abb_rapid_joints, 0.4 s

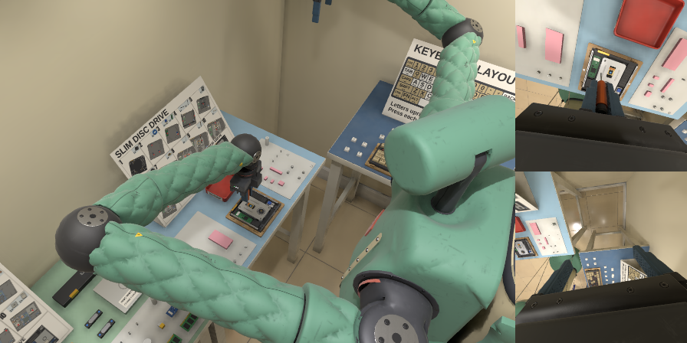R joints -27 88 54 104 95 -117 14, 543 -718 1225, 0 0 -100, 0 -100 0, 110. L joints 102 12 -111 118 -88 68 -78, 534 -142 912, 0 0 -100, -3 -100 0, 15. Torso joints 661. Camera 174 535 1978, 27 -57 -78, -90 -44 0
T_ROB_R: MoveAbsJ [-26.6,88.0,54.2,104.3,95.0,-116.8,14.1], vmax, fine, tool0;
T_ROB_R: g_MoveTo 110.0;
T_ROB_L: MoveAbsJ [102.2,12.3,-111.4,118.2,-88.3,67.6,-78.2], vmax, fine, tool0;
T_ROB_L: g_MoveTo 15.4;
Set_torso [661.4];

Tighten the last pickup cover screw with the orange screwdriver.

T_ROB_R: MoveAbsJ [-26.7,87.9,54.1,104.4,95.0,-116.8,14.1], vmax, fine, tool0;
T_ROB_L: MoveAbsJ [102.0,12.2,-111.5,115.0,-87.2,67.9,-60.2], vmax, fine, tool0;
T_ROB_L: g_MoveTo 8.9;
Set_torso [662.8];
